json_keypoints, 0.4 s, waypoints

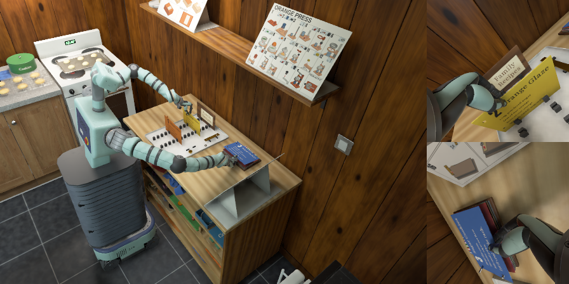R 690 -416 54, 91 42 -6, -1 -11 -99, 6, tips 12 30 104, 15 48 105, 4 49 105. L 633 45 127, 10 -9 -99, -99 -6 -9, 0, tips 12 -34 104, 16 -43 106, 3 -44 105. Base. Camera -251 -1481 1391, 44 62 -65, 83 -56 3
{"right": {"points": [581.4, -465.8, 61.0, 690.4, -414.4, 67.3, 690.2, -417.3, 41.3], "thumb": [11.9, 29.7, 104.3], "index": [14.8, 48.3, 105.4], "middle": [3.8, 48.5, 104.6]}, "left": {"points": [621.1, 55.7, 245.7, 623.1, 43.9, 125.9, 642.9, 45.2, 127.7], "thumb": [12.2, -34.2, 104.2], "index": [15.9, -43.4, 105.8], "middle": [3.3, -44.4, 104.7]}, "base": [0.0, 0.0, 0.000]}

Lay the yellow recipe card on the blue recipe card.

{"right": {"points": [562.8, -475.4, 70.7, 671.9, -423.5, 80.6, 671.6, -427.3, 47.6], "thumb": [11.9, 25.4, 104.3], "index": [16.3, 53.6, 105.5], "middle": [3.8, 53.9, 105.2]}, "left": {"points": [622.1, 55.1, 287.4, 624.1, 43.4, 167.6, 643.9, 44.7, 169.4], "thumb": [14.8, -50.0, 97.5], "index": [16.3, -30.7, 100.7], "middle": [3.8, -40.8, 102.7]}}
